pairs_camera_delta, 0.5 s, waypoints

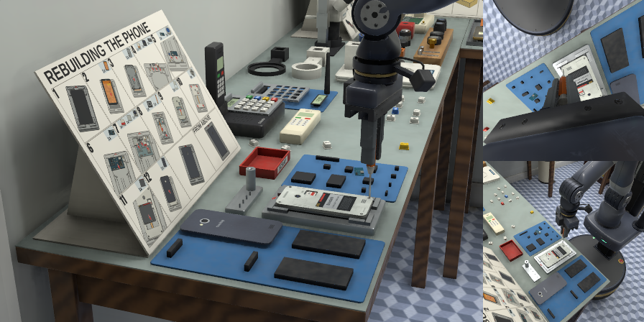R 201 -11 1138, 2 92 39, -53 34 -77, 13. Base. Camera 537, -2 -92 -39

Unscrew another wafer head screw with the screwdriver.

position x=+0 y=-3 z=+0 rotation rx=+0.7 ry=+37.8 rz=+16.1 grip=-13 | base forward=+0 left=+0 turn_left=+0.0
